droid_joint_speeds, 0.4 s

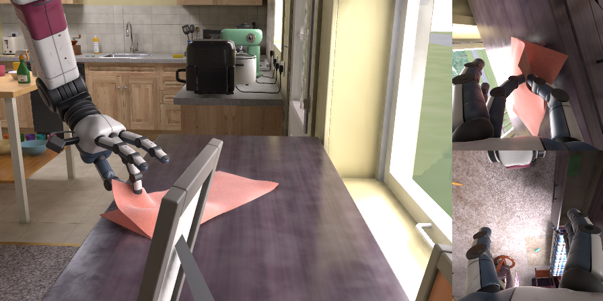R joints 143 -6 53 80 -27 -73 -33, 454 73 1229, 0 0 -100, 0 100 0, 126, tips 0 -75 145, 23 74 147, 0 74 147, -23 74 147. L joints 17 133 24 118 92 -80 -154, -146 638 1094, 44 62 -65, -38 -52 -76, 0, tips 0 7 146, 23 -77 145, 0 -7 148, -23 -78 145. Torso joints 290. Camera 606 828 1382, -96 -4 -28, -4 100 1

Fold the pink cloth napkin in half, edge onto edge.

[0.00, 0.00, 0.00, 0.00, 0.00, 0.00, 0.00, 0.00, 0.000, 0.000, 0.000, 0.000, 0.000, 0.000, 0.000, 0.000, 0.000, 0.000, 0.000, 0.000, 0.12, 0.01, -0.07, 0.00, 0.02, -0.05, -0.09, 1.00, 0.000, 0.000, 0.000, 0.000, 0.000, 0.000, 0.000, 0.000, 0.000, 0.000, 0.000, 0.000, 0.000]
